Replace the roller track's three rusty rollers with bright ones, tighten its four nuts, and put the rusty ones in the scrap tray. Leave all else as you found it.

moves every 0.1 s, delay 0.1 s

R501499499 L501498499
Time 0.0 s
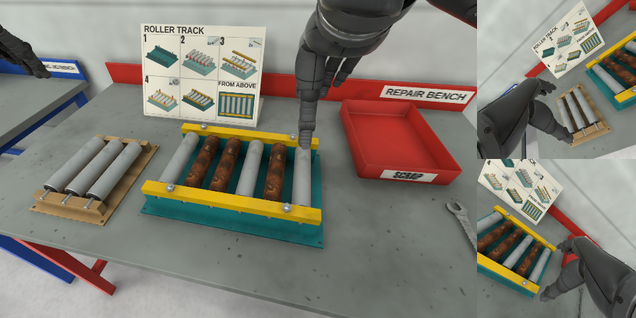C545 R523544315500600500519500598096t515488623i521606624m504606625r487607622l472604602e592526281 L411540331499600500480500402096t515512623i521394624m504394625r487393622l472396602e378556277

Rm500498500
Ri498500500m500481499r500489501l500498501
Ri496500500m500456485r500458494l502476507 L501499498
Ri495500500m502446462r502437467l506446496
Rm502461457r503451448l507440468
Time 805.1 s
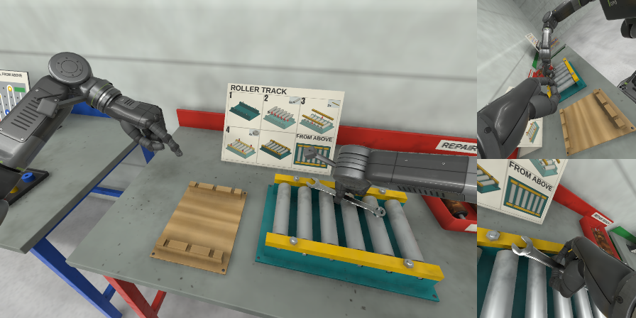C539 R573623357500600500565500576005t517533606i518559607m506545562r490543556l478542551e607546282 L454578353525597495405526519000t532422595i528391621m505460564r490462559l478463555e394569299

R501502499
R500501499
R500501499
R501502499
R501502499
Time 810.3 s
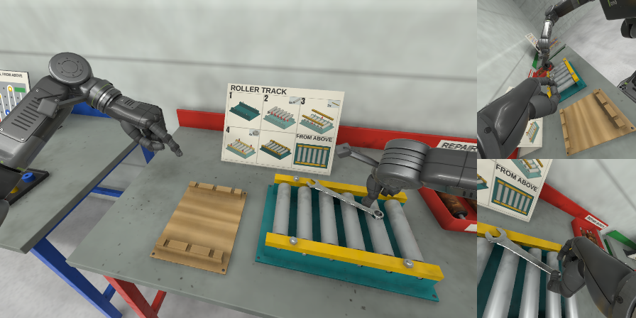C539 R586612347500600501559500581013t517527606i517567607m506543574r490540566l479539559e621541269 L454578354525597495405526519000t532422595i528391621m505460564r490462559l478463555e394570299

hold
hold
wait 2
R501499499
R503499499 B500502500
R504499498 B500504500
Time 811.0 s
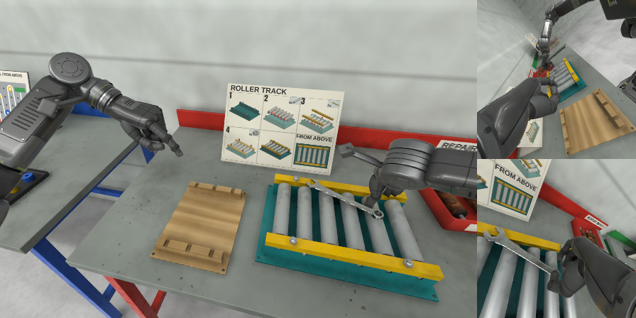C539 R586611347500600501559500581013t517527606i517567607m506543574r490540566l479539559e621540267 L454578354525597495405526519000t532422595i528391621m505460564r490462559l478463555e394570299

R505499498 B500506500
R506498498 B500507500
R508498497 B500508500
R510499497 B500509500
R511499497e503498495 B500511500
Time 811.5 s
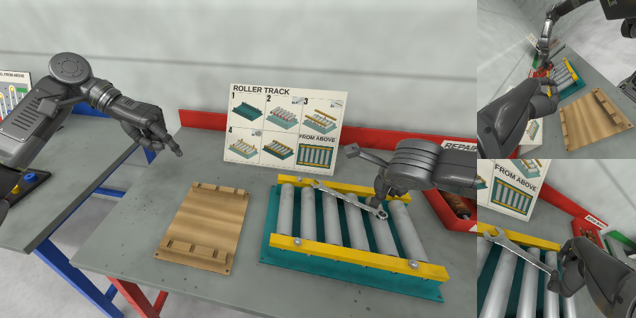C539 R589611346500600501559500581013t517527606i517567607m506543574r490540566l479539559e623541265 L454578354525597495405526519000t532422595i528391621m505460564r490462559l478463555e394570299

R513499497 B500512500
R512499496 B500513500
R513500496 B500514500
R515499496 B500515500
R516498496 B500516500
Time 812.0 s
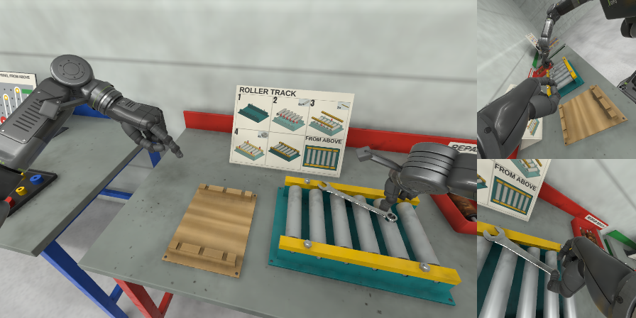C539 R595612345500600500559500581013t517527606i517567607m506543574r490540566l479539559e626542262 L454579354525597495405526519000t532422595i528391621m505460564r490462559l478463555e393570299

R516499496 B500516500
R517499496 B500517500
R517499496 B500517500
R517499495 B500517500
R516499495 B500517500
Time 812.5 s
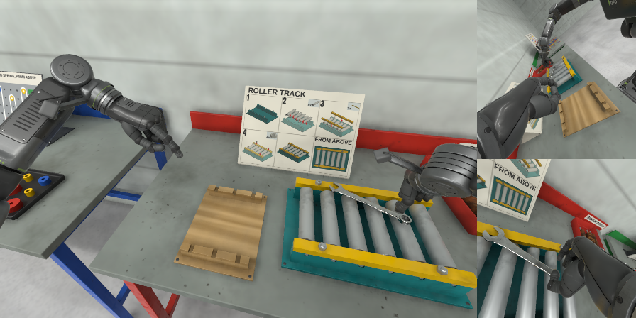C539 R604612343500600500559500581013t517527606i517567607m506543574r490540566l479539559e629543256 L454579354525597495405526519000t532422595i528391621m505460564r490462559l478463555e394570299

R517499495e503498492 B500517500
R516499496 B500517500
R516498496 B500517500
R516498496 B500517500
R515499496 B500515500
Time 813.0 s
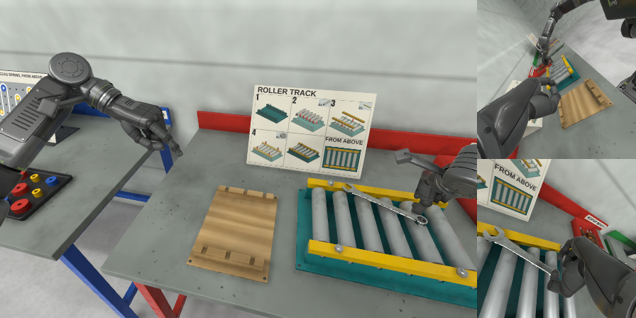C539 R613611341500600500559500581013t517527606i517567607m506543574r490540566l479539559e632542251 L454578354525597495405526519000t532422595i528391621m505460564r490462559l478463555e393570299

R514499496 B500514500
R514500496 B500514500
R514499496 B500513500
R511499497 B500511500
R510499497 B500510500
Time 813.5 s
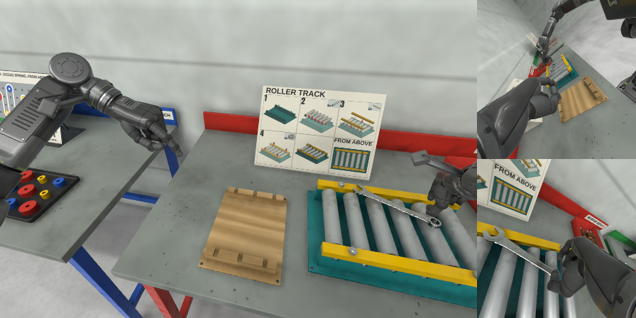C539 R620612340500600500559500581013t517527606i517567607m506543574r490540566l479539559e634544247 L454578354525597495405526519000t532422595i528391621m505460564r490462559l478463555e394570299

R509499497 B500509500
R508499497 B500508500
R506499498 B500507500
R504499498 B500505500
R503499498 B500503500
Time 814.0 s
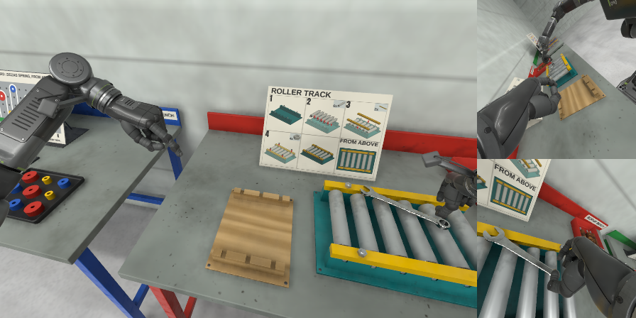C539 R624611339500600501559500581013t517527606i517567607m506543574r490540566l479539559e634544245 L454578354525597495405526519000t532422595i528391621m505460564r490462559l478463555e393570299

hold
hold
hold
hold
hold
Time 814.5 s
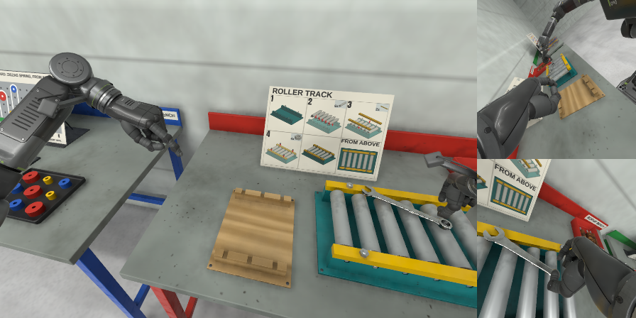C539 R625612339500600501559500581013t517527606i517567607m506543574r490540566l479539559e634545244 L454578354525597495405526519000t532422595i528391621m505460564r490462559l478463555e393570299

Ri500501501
Rt501497504i499505507m499500505
Rt501486514i500518516m499503523
Rt501473517i504530515m499525543
Rt499470511i506530507m500557542
Rt497476503i506517501m501557524
Ri504507499m502533505
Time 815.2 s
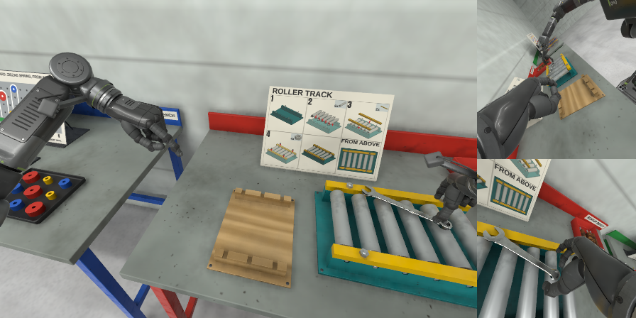C539 R625612339500600501559500581069t518501624i520599625m505570620r490540566l479539559e635545244 L454578354525597495405526519000t532422595i528391621m505460564r490462559l478463555e393570299

Rm501513500
hold
Rt500499500m500503500
Ri500503499
R501499499t500506501i500498500m500497500
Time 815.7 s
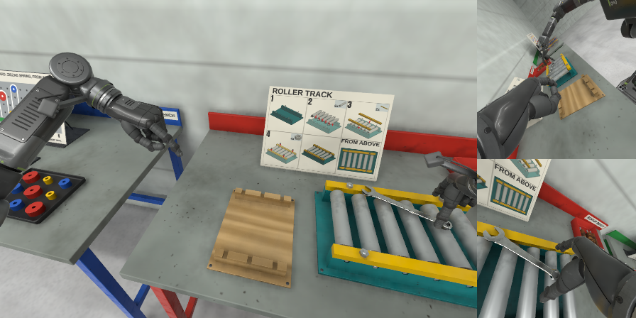C539 R625611339500600501559500581096t515488623i524603625m506606625r490540566l479539559e635545244 L454578354525597495405526519000t532422595i528391621m505460564r490462559l478463555e393570299

R503500497t500506501i500496500m500495500
R506502495t500509501i500494500m500492500
R507504494t500510501i500494499m500489500
R507504495t500510500m500488500
R507503495i500492499m500488500
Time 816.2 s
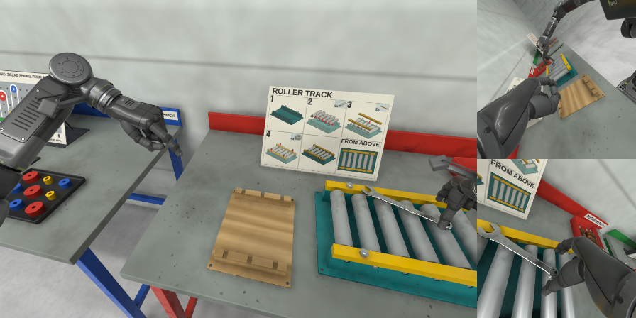C539 R627613337500600500559500581083t515498626i523594626m506597625r490540566l479539559e635545243 L454578354525597495405526519000t532422595i528391621m505460564r490462559l478463555e393570299

R507503495t500504499i500490500m500489500
R506503495t500508500i500489500m500489500
R505504495t500512500i500489500m500494500
R503504497t500510500i500494500m500495500
R501505498t500510500i500494500m500492500
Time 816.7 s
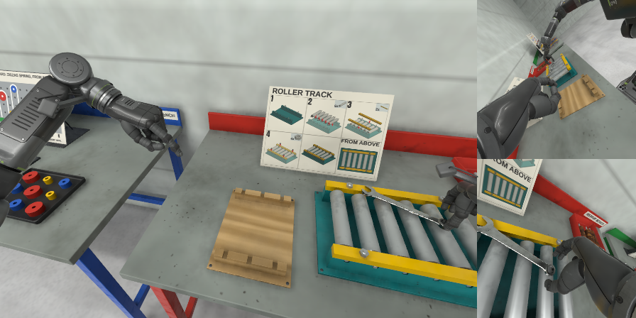C539 R631615335500600501559500581053t515511625i523579626m506580625r490540566l479539559e636547240 L454578354525597495405526519000t532422595i528391621m505460564r490462559l478463555e393570299

R500505499t500510500i500494500m500495500
R500505499t500503500i500494500m500495500
Rt500504500i500495500m500495500
Rt500503499i500497499m500497499
Rt501513497i500493498m500494498r500500498l500501498
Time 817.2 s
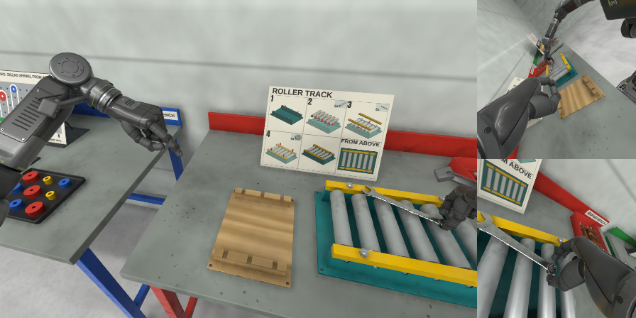C539 R631618335500600500559500581032t515523625i523569626m506570625r490540566l479539559e636548241 L454578354525597495405526519000t532422595i528391621m505460564r490462559l478463555e393570299

Rt500502500i500499500m500499500r499500500l501500500
Rt500506499i500497500m500496500r500500498l501500499
Rt499495501i500503501m500502501r500500501l500500501
hold
hold
hold
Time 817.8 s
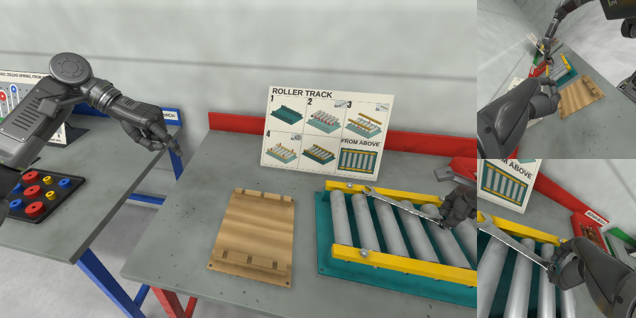C539 R631618335500600501559500581024t515528624i523567625m506568625r490540565l479539559e636548241 L454578354525597495405526519000t532422595i528391621m505460564r490462559l478463555e393570299

Ri500501500
hold
hold
R499499499
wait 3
R499500500
R499501500
R500502499
R500503499
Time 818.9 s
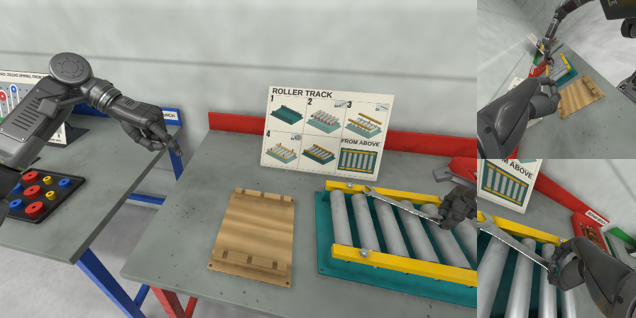C539 R631618335500600501559500581029t515525624i523569625m506569625r490540566l478539559e636548241 L454578354525597495405526519000t532422595i528391621m505460564r490462559l478463555e393570299

R500503499
R499503499
R499503499
R499503499
R500503499
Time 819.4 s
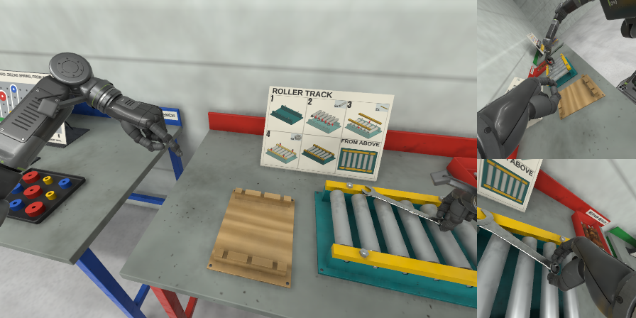C539 R631621335500600500559500581029t515525624i523569625m506569625r490540566l478539559e636549241 L454578354525597495405526519000t532422595i528391621m505460564r490462559l478463555e393570299

R500502499
R500501499
R500499499
hold
hold
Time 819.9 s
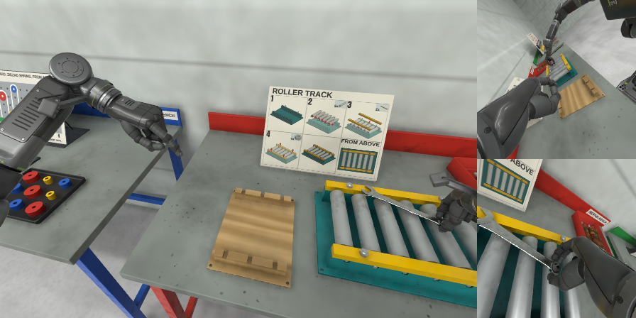C539 R631621335500600501559500581029t515525624i523569625m506569625r490540566l478539559e636549241 L454578354525597495405526519000t532422595i528391621m505460564r490462559l478463555e394570300

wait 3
Rt500501500i500499500m500499500
R500499498502500500500t501505499i500497499m500497499r500500499l501500499
R500499497503500499500t501511498i500495499m500495499r500500497l501500497
R501500497504499499500t501516496i499492498m500492498
R501500497504499500500m500493498r500500497l500500497
R501499497504500500500t501516495i499492498m499491496r500500497
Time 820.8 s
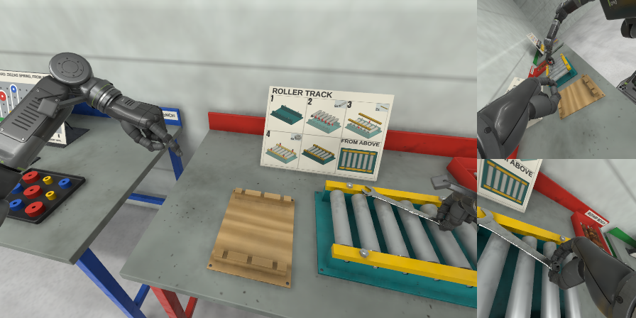C539 R631621335501600504559496581020t516531623i523565625m506566625r490540564l479539557e637550239 L454578354525597495405526519000t532422595i528391621m505460564r490462559l478463555e393570299

R501499498503500500500t501514496i499493499m499492497r500500497l501501498
R501500499t501513496m500491497r500500497l501501498
Rt501511497i500495499m500493498r500501497l500501498
R501501499t500508498i500496499m500495499l500500498
Rt500505499i500498499m500496499r500501498l500500498
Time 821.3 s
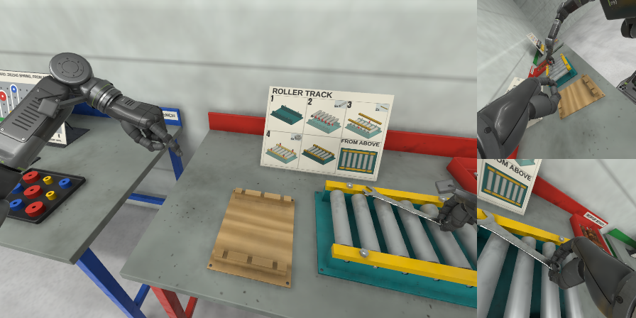C539 R632622335500600508558493581019t516532623i523564625m506566625r490540559l479540553e637551237 L454578354525597495405526519000t532422595i528391621m505460564r490462559l478463555e394570300

Rt500503500m500497499r500501498l500501498
Rt499501500i500499500m500498499l500501499
Rt499501500r499501500l500500501
Rt499500500i499500500r500500502l500499502
Rt499499500m500499500r500500503l501499503
Rr500500503
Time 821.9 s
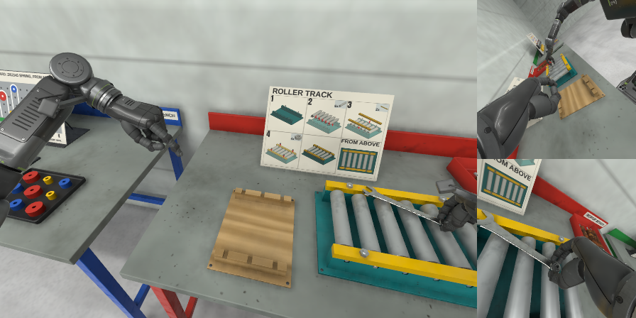C539 R632621335500600508558493581020t516530624i524565625m506566625r490542558l478541552e637551237 L454578354525597495405526519000t532422595i528391621m505460564r490462559l478463555e394570300

Rt499501500i501499500m500498499l501500502
Rt499503500m500497499l500500501
Rt500508498i500496499m500494498
Rt501516495i499492498m499491497r500500499l500500499
Rt501522492i498489496m499488495r500501497l500501498
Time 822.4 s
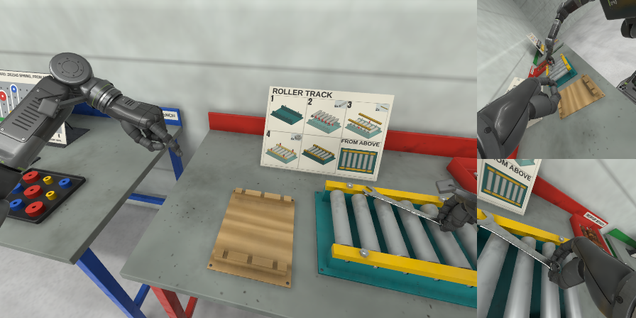C539 R632621335500600508558493581020t516530624i524565625m507566625r490542561l479540555e637551238 L454578354525597495405526519000t532422595i528391621m505460564r490462559l478463555e394570300

hold
Rt501522492i498489497m500487495r500501497l500501498
Ri499490497l500501498
hold
hold
hold
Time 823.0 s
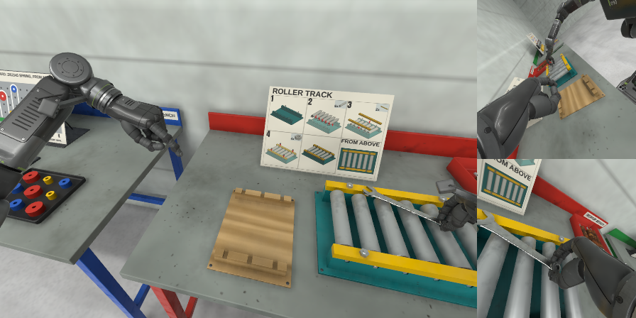C539 R632621335500600508558493581018t516532624i523563625m507565625r490543557l478542552e637551237 L454578354525597495405526519000t532422595i528391621m505460564r490462559l478463555e394570300

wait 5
R500500499500500499500
R500498498499500498500
R500496498498499498500
R500495499
R497496500499499499500
R495497500499499500500
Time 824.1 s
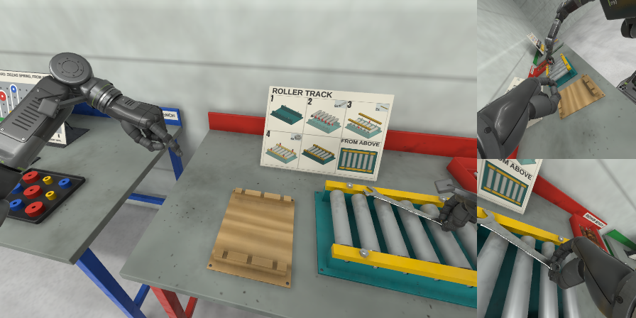C539 R632621334502600507558493581018t516531624i524563625m507565625r490543557l478542551e637550237 L454578354525597495405526519000t532422595i528391621m505460564r490462559l478463555e393570299

R493498501499498500500
R494499502
R493499502499498500500
R493499501499498501500
R494499500
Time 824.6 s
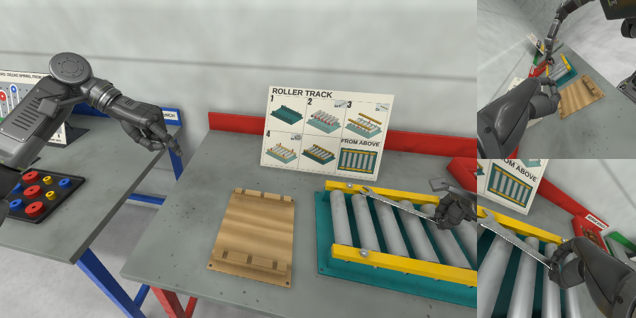C539 R629621335502600505556494583018t516531624i524563625m507565625r490543557l478542551e637550239 L454578354525597495405526519000t532422595i528391621m505460564r490462559l478463555e393570300

R495499500
R496498500500499500500
R497498501499499501500
R497499501499499501500
R496499501
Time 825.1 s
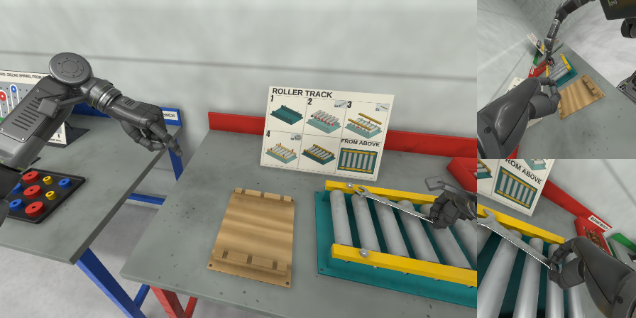C539 R627620336501600504554496584018t516531624i524563625m507565625r490543557l478542551e636550240 L454578354525597495405526519000t532422595i528391621m505460564r490462559l478463555e393570300

hold
R498499499
hold
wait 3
R498498500500499500500
hold
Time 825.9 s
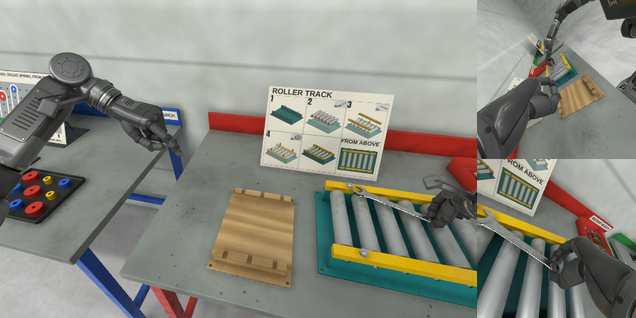C539 R625621336500600504554497584018t516531624i524563625m507565625r490543557l478542551e636550241 L454578354525597495405526519000t532422595i528391621m505460564r490462559l478463555e393570299

R497498500
R497498500
R497499501
R498499502
R498499502
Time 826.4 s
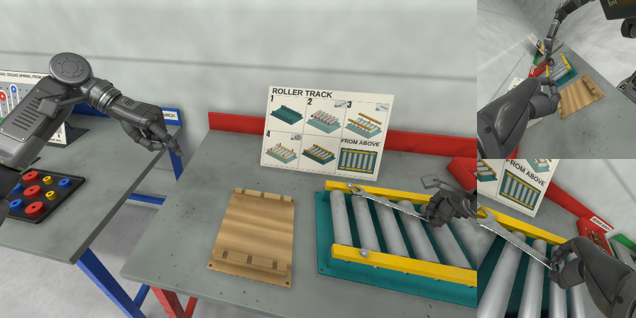C539 R624620337500600504553497585018t516531624i524563625m507565625r490543557l478542551e636549242 L454578354525597495405526519000t532422595i528391621m505460564r490462559l478463555e393570299

R497498503
R497498503
R497498503
R500498498
hold
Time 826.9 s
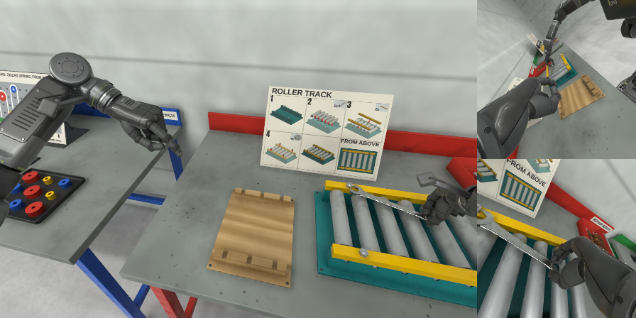C539 R624621338500600503553497585018t515531624i524563625m507565625r490543557l478542551e635549244 L454578354525597495405526519000t532422595i528391621m505460564r490462559l478463555e393570300

hold
hold
Rt503522492m499487494r500500499
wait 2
R499498499499500499500
R499498498499501498500
